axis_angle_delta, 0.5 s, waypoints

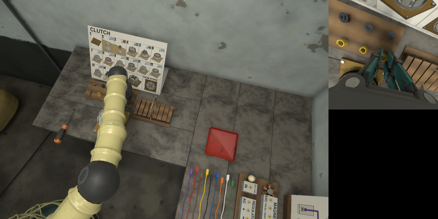R 925 -181 50, 0 0 -100, 20 -98 0, 14. Base. Camera 543 -581 1071, 37 17 -91, 41 -91 0

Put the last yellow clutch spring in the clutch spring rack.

position: 0.0 0.0 -0.7; rotation: 0.28 0.86 -0.43 0.1; gripper: 0.0
base: 0.0 0.0 0.0
